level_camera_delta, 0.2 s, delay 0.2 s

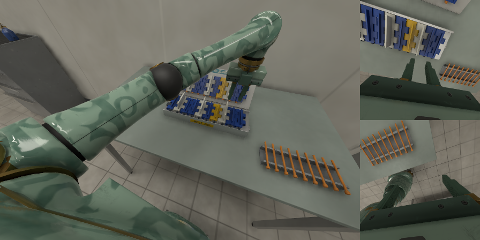R 544 239 -4, 0 100 1, 90 0 -44, 110. L 219 296 384, 1 100 0, 95 -1 -31, 28. Base. Head 26 49. Camera 1339, 0 75 66, 100 0 0

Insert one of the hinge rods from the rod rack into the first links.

R500500500500500500500 L500500500500500500500 B432564533
